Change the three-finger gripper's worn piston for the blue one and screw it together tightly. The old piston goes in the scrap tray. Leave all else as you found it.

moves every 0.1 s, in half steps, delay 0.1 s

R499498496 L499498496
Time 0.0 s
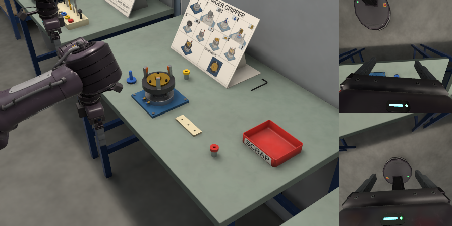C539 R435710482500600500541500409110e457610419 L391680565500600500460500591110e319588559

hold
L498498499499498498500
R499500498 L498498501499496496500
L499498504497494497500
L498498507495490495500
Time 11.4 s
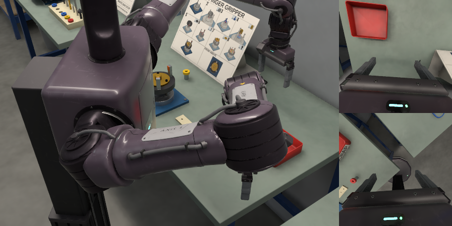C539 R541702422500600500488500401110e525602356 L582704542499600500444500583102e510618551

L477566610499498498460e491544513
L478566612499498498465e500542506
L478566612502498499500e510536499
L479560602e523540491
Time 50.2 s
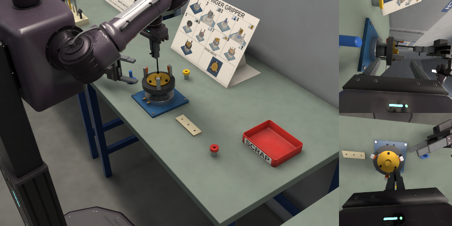C539 R479697575500600500450500587005e496605506 L458716579589500454500400500085e349654618

R497498503500616500500e494502508
R499498502500618500500e496506507
R501498502500618500500e496504507
R502498501500616500500e496502507
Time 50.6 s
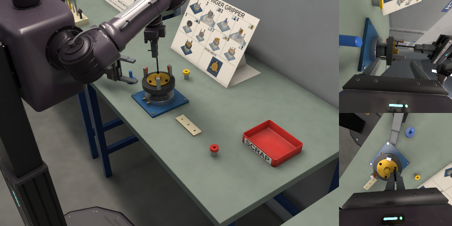C539 R479697577500600500536500593005e496605507 L458716579589500454500400500085e349654618

R502500501500616500500e496502507
R502500501500616500500e495502505
R504498499500616500500e497502505
R506498498500616500500e497500503
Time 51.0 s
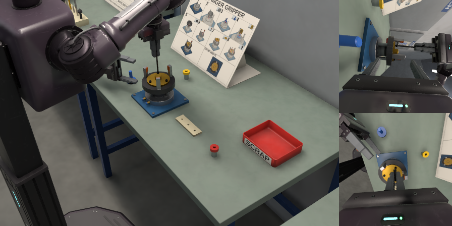C539 R480697578500600500595500532005e495605508 L458716579589500454500400500085e349654618

R505498496500616500500e499500502
R505500495500608500500e499502502
R503500497500568500500
R501504498500524500500
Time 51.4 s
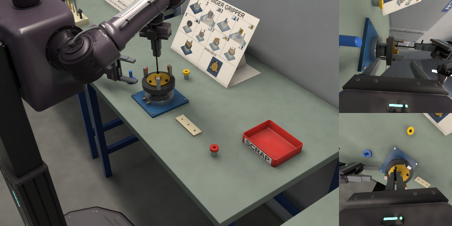C539 R481698578500600500592500460005e495605508 L458716579589500454500400500085e349654618

R499506496
R499508496
R499506496
hold
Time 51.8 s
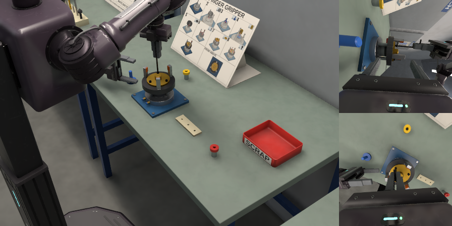C539 R481699578500600500591500459005e496606508 L458716579589500454500400500085e349654618

hold
R497500497500450500500
R495500497501402502500e485476504
R493500496500386500500
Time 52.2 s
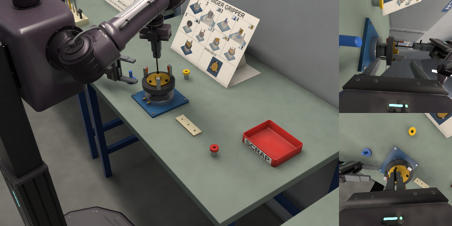C539 R480699578500600500600500494005e494603508 L458716579589500454500400500085e349654618

R493500496502384499500
R494500493500384500500e478472504
R496500493500384500500e474468505
R496500493500384500500e476470505
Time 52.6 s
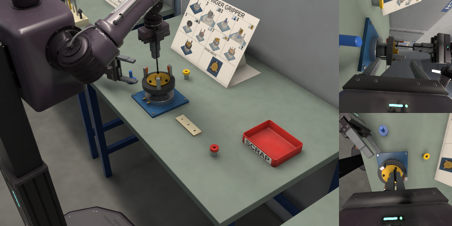C539 R479699577500600500568500573005e490597509 L458716579589500454500400500085e349654618

R498500492500384500500e474472505
R500500492502384499500e480478502
R500500492502384499500e487488499
R502500491502384499500e494494502
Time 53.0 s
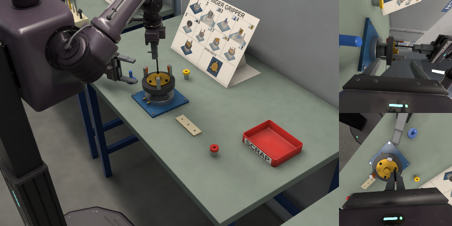C539 R479699576500600500486500599005e486591508 L458716579589500454500400500085e349654618

R504500493500384500500e492492502
R505500495500384500500e492494502
R505500495502384499500e498500501
R505500496502384499500e496498501
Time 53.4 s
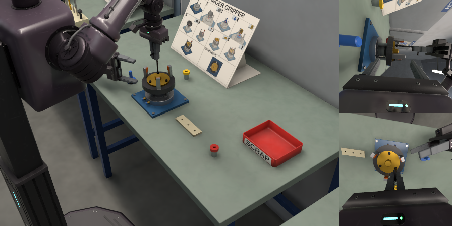C539 R479699575500600499415500552005e484589508 L458716579589500454500400500085e349654618

R506500498502384499500e497498503
R506500498502384499500e501502502
R506500500502382499500e504506501
R505500503502384501500e505508503
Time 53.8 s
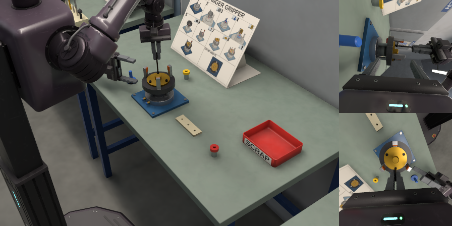C539 R481699575500600499406500466005e484589508 L458716579589500454500400500085e349654618

R505500503502384501500e503508503
R503500503502384499500e505512505
R501500504502384499500e506512507
R499500504501384502500e500508508
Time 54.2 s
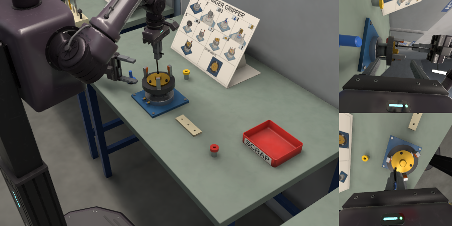C539 R482699576501600500466500406005e485590508 L458716579589500454500400500085e349654618

R499500504501392502500
R499494502502432501500
R498488499502484499500
R499486496500546500500
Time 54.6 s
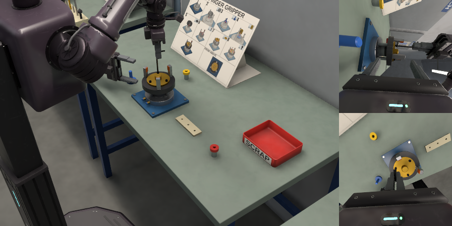C539 R482698577500600500516500401005e482588509 L458716579589500454500400500085e349654618

R498492492501594502500e541536492
R499500490500614500500e548546493
R501500489500616500500
R498498492500616500500
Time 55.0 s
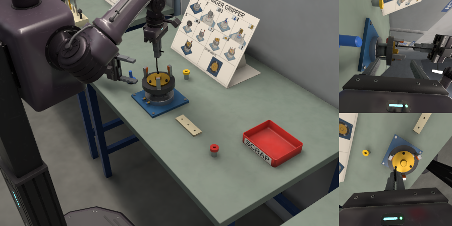C539 R481697575500600500441500419005e491595506 L458716579589500454500400500085e349654618

R494498493500616500500
R492498494500616500500
R494500493500616500500e509522504
R495500495500616500500e505518505
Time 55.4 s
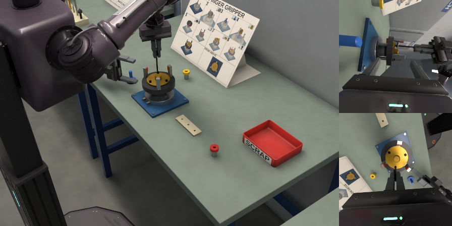C539 R480697575500600500400500495005e495601505 L458716579589500454500400500085e349654618

R495498497500616500500
R494498500500616500500e505520509
R494500500500616500500e499512511
R494500502500616500500e495502510
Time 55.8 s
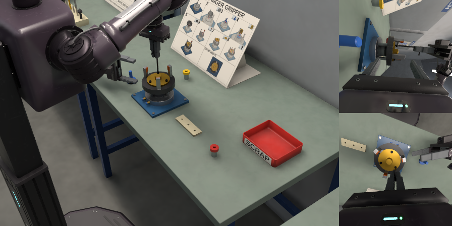C539 R479697575500600500433500574005e497605506 L458716579589500454500400500085e349654618

R496498501500616500500e495504510
R499496502500616500500e492498509
R499498502500616500500e495504510
R501498502500616500500e495504510
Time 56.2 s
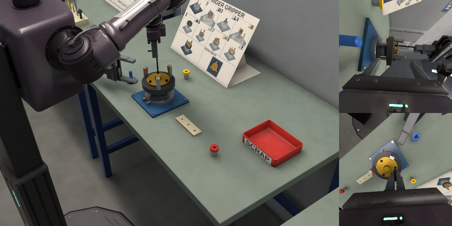C539 R479697577500600500515500599005e496605507 L458716579589500454500400500085e349654618

R502500501500616500500e494502508
R504498501500616500500e496504507
R504498501500616500500e495500505
R504500499500616500500e495500505
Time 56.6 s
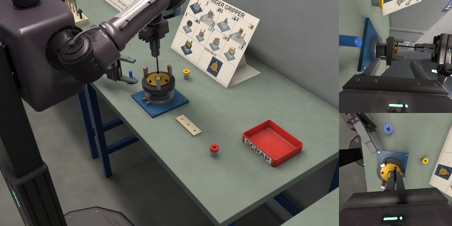C539 R479697578500600500586500552005e495605508 L458716579589500454500400500085e349654618

R504500499500616500500e499504504
R505498496500616500500e499502502
R505498496500608500500e501506502
R503500495500568500500
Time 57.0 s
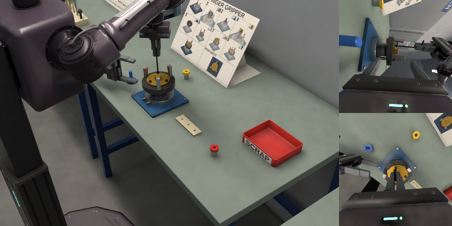C539 R481697578500600500595500469005e495605508 L458716579589500454500400500085e349654618

R501504496500524500500
R499508498
R499508498
R499504496
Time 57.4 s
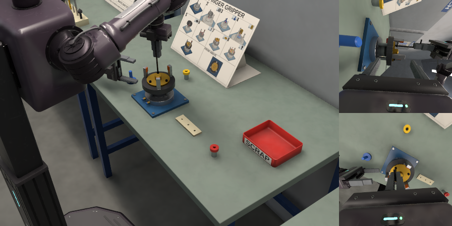C539 R481699578500600499591500459005e496607508 L458716579589500454500400500085e349654618

hold
hold
R497500497501452502500
R495500497501404502500e485476504
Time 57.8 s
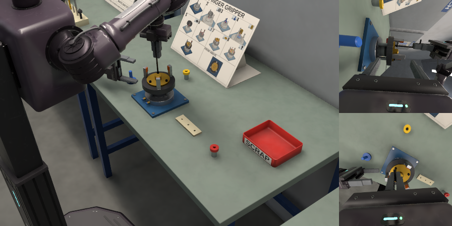C539 R481699578500600500596500473005e496606508 L458716579589500454500400500085e349654618

R493500496502388499500
R493500496501386498500
R495500495500386500500e477472507
R496500495500386500500
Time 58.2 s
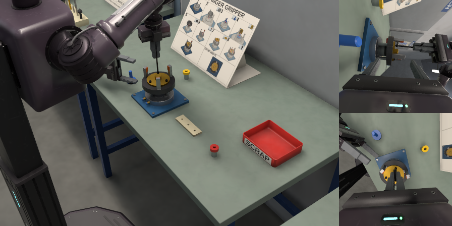C539 R479699577500600500583500555005e491599508 L458716579589500454500400500085e349654618

R496500493502386499500
R498500492502386499500e476470503
R500500492500386500500e470468504
R500500492500394500500e486484502
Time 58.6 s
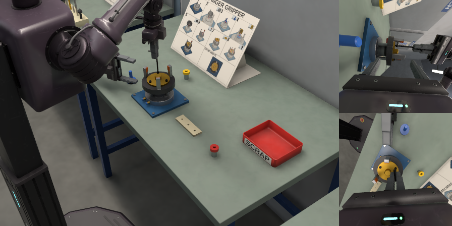C539 R479699576499600500512500599005e486592508 L458716579589500454500400500085e349654618

R500494494501434498500e498498501
R501488496502486499500
R500486500500544500500
R501492502500590500500
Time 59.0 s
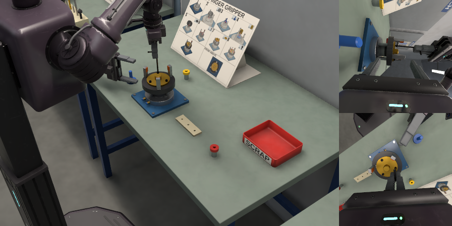C539 R479697576500600500497500600005e487592507 L458716579589500454500400500085e349654618

R501498502500612500500
R502500501500614500500e519532507
R502500501500614500500
R502498501500614500500
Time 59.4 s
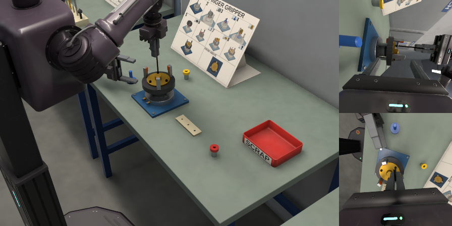C539 R479697577500600500574500567005e492599508 L458716579589500454500400500085e349654618

R504498499500614500500e510526505
R506500498500614500500e505518505
R506498498500614500500
R505498496500606500500
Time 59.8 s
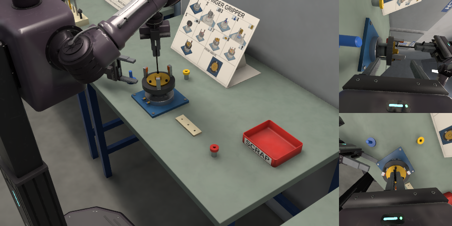C539 R480697578500600500599500487005e495604508 L458716579589500454500400500085e349654618

R503502495500566500500
R501504496
R499506496
R499508496e495500505
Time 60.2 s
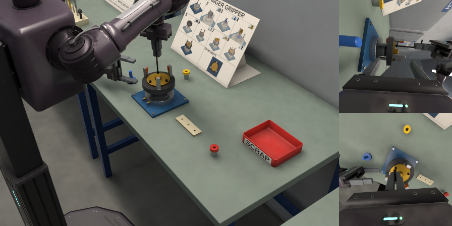C539 R481698578500600500591500459005e497607508 L458716579589500454500400500085e349654618

R499506496
hold
hold
R497500497500456500500
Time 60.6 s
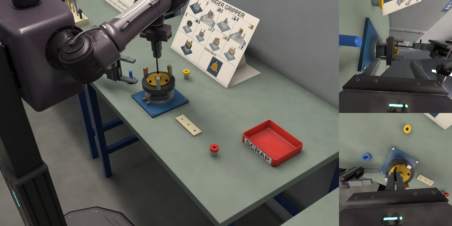C539 R481699578500600500591500459005e496607508 L458716579589500454500400500085e349654618

R495500497500410500500
R493500498500392500500e483474505
R493500496500392500500
R494500493500394500500
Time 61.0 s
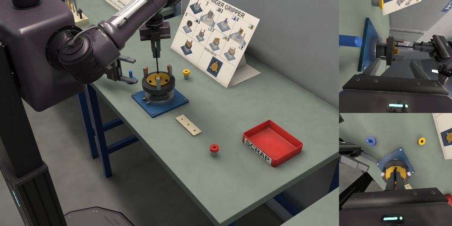C539 R480699578500600500595500532005e493602508 L458716579589500454500400500085e349654618

R496500493500394500500e480472504
R496500493500392500500e476470505
R498500492500392500500e476472505
R498500492500394500500e476474505
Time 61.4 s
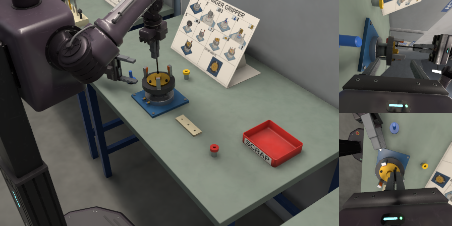C539 R479699577500600500542500591005e489595508 L458716579589500454500400500085e349654618

R500500492502394499500e476474503
R500500492502394499500e484484502
R502500491502394499500e494494502
R504500493500392500500e499500502
